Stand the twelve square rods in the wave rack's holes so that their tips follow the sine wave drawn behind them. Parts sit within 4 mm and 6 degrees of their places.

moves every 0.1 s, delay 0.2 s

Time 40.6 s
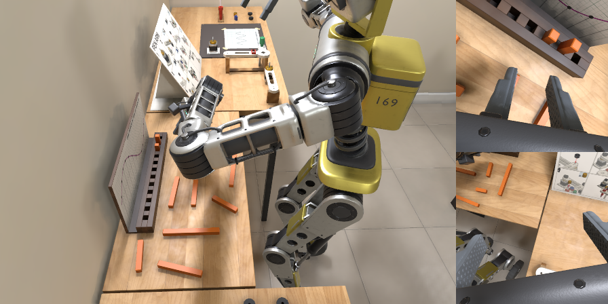C544 R521605521450582472451499587110e582619559 L464676445453588504462475589034e486623371

L513499498511489490500
L514500497511489490500
L513501497511490490500
L513501498511490490500
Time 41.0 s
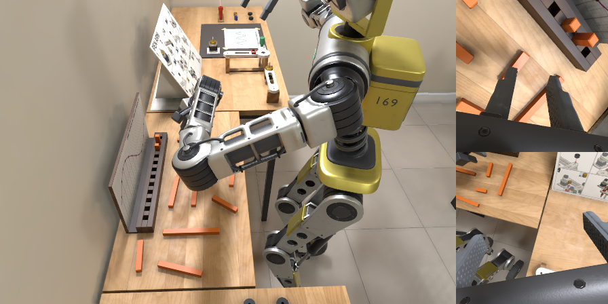C544 R521605521450582472451499587110e582619559 L469675444465593513443468576034e488625365

L512501498511489490500
L512501498511489490500
L512501497511490490500
L512501497511490490500
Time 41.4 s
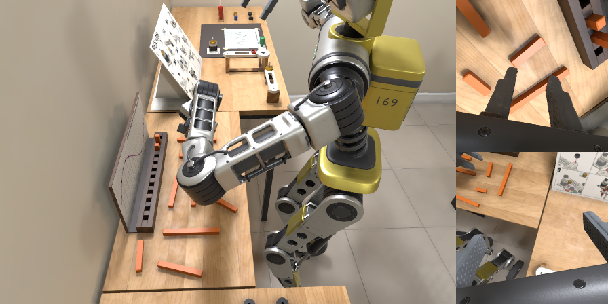C544 R521605521450582472451499587110e582619559 L475676444476594524427467560034e492628358

L513501498511489490500
L513501498511489490500
L512502498511489490500
L512503498511489490500
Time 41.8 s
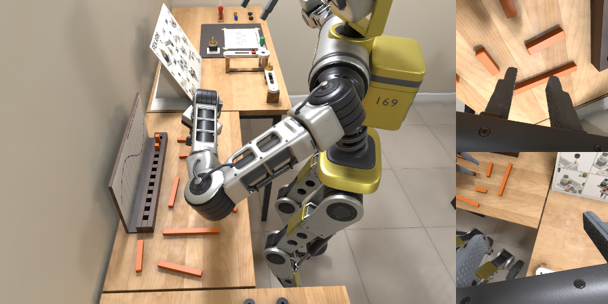C544 R521605521450582472451499587110e582619559 L480676443485592537414470542034e496631351

L511503498511490490500
L510504498511490491500
L511504498511489490500
L511503499511489490500
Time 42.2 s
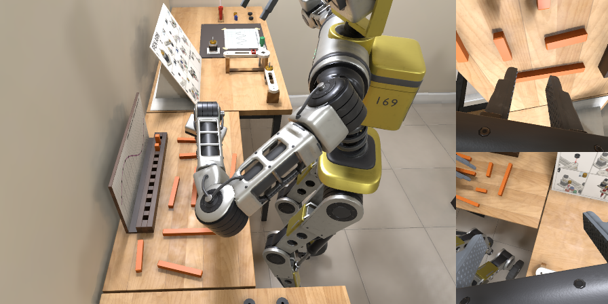C544 R521605521450582472451499587110e582619559 L485678442491586550405478522034e503634343

L509504498511490490500
L508505498511490491500
L508506499510490491500
L507507499509492492500
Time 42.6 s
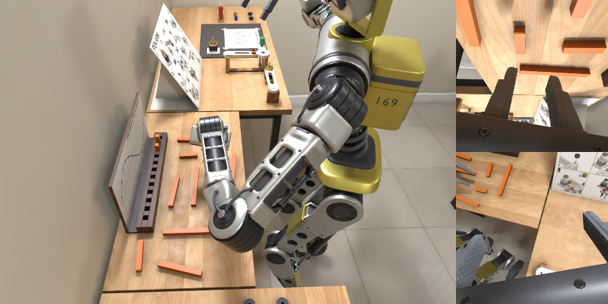C544 R521605521450582472451499587110e582619559 L489679441494578562401490504034e510635336

L505509499507494494500
L503510499505495496500
L503509499
L502509499
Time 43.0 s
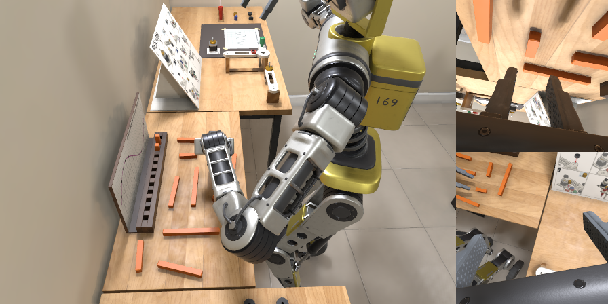C544 R521605521450582472451499587110e582619559 L492683441495571570400499493034e514637333

L501507500
L500504500
hold
hold
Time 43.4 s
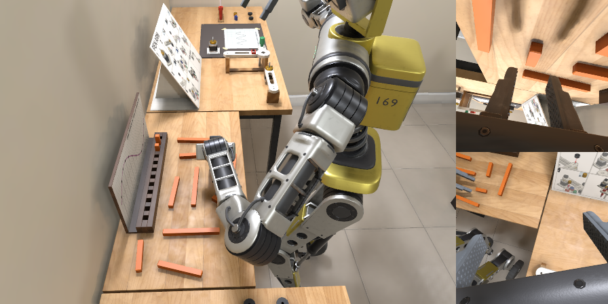C544 R521605521450582472451499587110e582619559 L492686440494571570400500492034e515638333

L501500500
hold
L500501500
L500505501
L500509502
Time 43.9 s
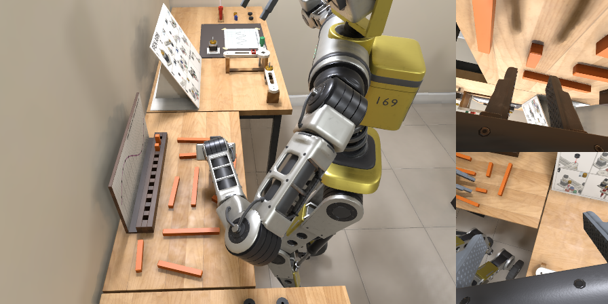C544 R521605521450582472451499587110e582619559 L492686440494571570400500492034e515638333

L500511503
L500512502
L500511501
L500509501
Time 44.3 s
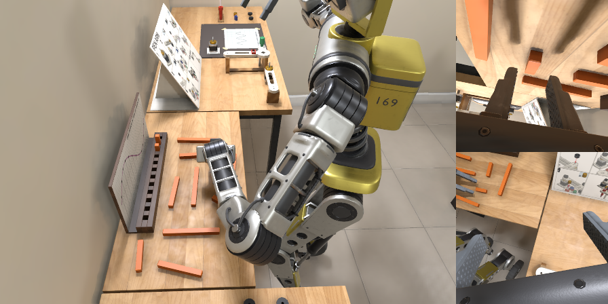C544 R521605521450582472451499587110e582619559 L492690441495571570400500493034e516640334

L500506501
L500505501
hold
L500502500
